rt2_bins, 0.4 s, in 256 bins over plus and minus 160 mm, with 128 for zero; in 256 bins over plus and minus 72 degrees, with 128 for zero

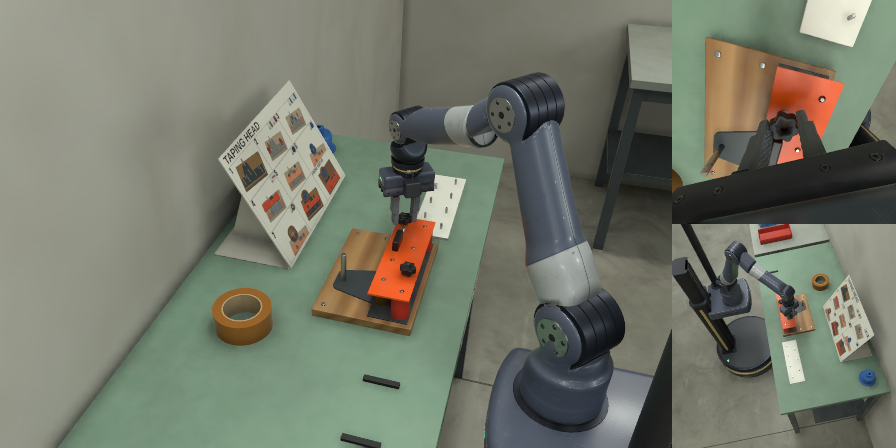R 426 -324 123, 0 0 -100, -86 -51 0, 31. Base. Camera 177 914 997, 25 -77 -58, -95 -31 -1

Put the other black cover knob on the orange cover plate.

0 128 128 117 128 128 128 255 128 128 128
